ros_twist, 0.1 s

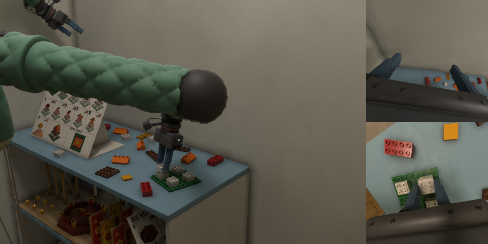R 557 -349 54, -24 5 -97, 21 98 0, 30. L 705 380 440, 75 -18 -64, -8 -98 18, 110. Base. Camera -312 -1281 643, 68 66 -32, 69 -72 -1

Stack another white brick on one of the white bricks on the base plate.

right_twist: {linear: {x: 0.000, y: 0.001, z: -0.018}, angular: {x: 0.00, y: 0.00, z: 0.00}}
right_gripper: {position: 0.021}
left_twist: {linear: {x: 0.000, y: 0.000, z: 0.000}, angular: {x: 0.00, y: 0.00, z: 0.00}}
left_gripper: {position: 0.110}
cmd_vel: {linear: {x: 0.000, y: 0.000}, angular: {z: 0.00}}
